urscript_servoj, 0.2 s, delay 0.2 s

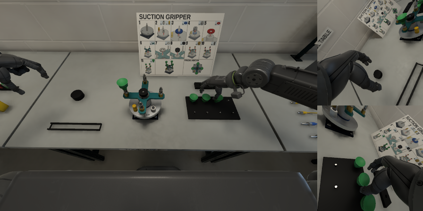R joints 86 74 -96 121 83 -46 3, 458 -229 68, -1 0 -100, 70 71 -1, 50, tips 12 8 105, 20 70 106, 5 71 105, -8 34 56, -18 32 50. L joints 126 102 -99 121 100 -79 -4, 381 399 222, 0 0 -100, -91 42 0, 64, tips 12 -1 105, 20 -78 105, 5 -78 105, -9 -34 56, -18 -33 50. Torso joints 686. Base. Head 0 57. Camera 122 1 493, 54 0 -84, 0 -100 0
servoj([1.5052, 1.2987, -1.6710, 2.1126, 1.4460, -0.7992, 0.0442]) # right
rq_move(96) # right
set_thumb([0.012, 0.008, 0.105]) # right
set_index([0.020, 0.070, 0.106]) # right
set_middle([0.005, 0.071, 0.105]) # right
set_ring([-0.008, 0.034, 0.056]) # right
set_little([-0.018, 0.032, 0.050]) # right
servoj([2.1932, 1.7881, -1.7353, 2.1087, 1.7414, -1.3736, -0.0696]) # left
rq_move(52) # left
set_thumb([0.012, -0.001, 0.105]) # left
set_index([0.020, -0.078, 0.105]) # left
set_middle([0.005, -0.078, 0.105]) # left
set_ring([-0.009, -0.034, 0.056]) # left
set_little([-0.018, -0.033, 0.050]) # left
set_torso([0.686])
set_base([0.000, 0.000, 0.0000])
set_head([0.0010, 0.9990])

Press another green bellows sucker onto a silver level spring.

servoj([1.5019, 1.2945, -1.6728, 2.1143, 1.4365, -0.7967, 0.0526]) # right
rq_move(94) # right
set_thumb([0.012, 0.007, 0.105]) # right
set_middle([0.005, 0.072, 0.106]) # right
rq_move(51) # left
set_index([0.019, -0.078, 0.105]) # left
set_base([0.000, 0.000, -0.0001])
